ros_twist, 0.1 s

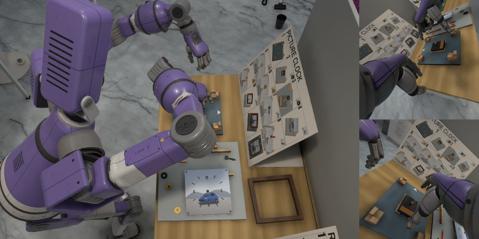R 492 35 89, 2 -2 -100, 94 -35 2, 72, tips 15 -12 123, 15 106 124, 6 43 74, -10 40 66. L 568 211 77, 0 0 -100, -32 95 0, 30, tips 15 -24 124, 21 -69 126, 4 -69 125, -12 -70 122. Base. Camera 241 -540 1043, 15 48 -86, 93 -36 -4

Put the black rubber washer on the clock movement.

right_twist: {linear: {x: -0.007, y: -0.008, z: 0.072}, angular: {x: 0.00, y: 0.00, z: 0.35}}
right_gripper: {position: 0.067}
right_thumb: {thumb_x: 0.001, thumb_y: 0.040, thumb_z: 0.008}
right_index: {index_x: 0.001, index_y: -0.099, index_z: 0.020}
right_middle: {middle_x: 0.000, middle_y: 0.000, middle_z: 0.000}
right_ring: {ring_x: 0.000, ring_y: 0.000, ring_z: 0.000}
left_twist: {linear: {x: 0.000, y: 0.000, z: 0.000}, angular: {x: 0.00, y: 0.00, z: 0.00}}
left_gripper: {position: 0.030}
left_thumb: {thumb_x: 0.000, thumb_y: 0.000, thumb_z: 0.000}
left_index: {index_x: 0.000, index_y: 0.000, index_z: 0.000}
left_middle: {middle_x: 0.000, middle_y: 0.000, middle_z: 0.000}
left_ring: {ring_x: 0.000, ring_y: 0.000, ring_z: 0.000}
cmd_vel: {linear: {x: 0.000, y: 0.000}, angular: {z: 0.00}}
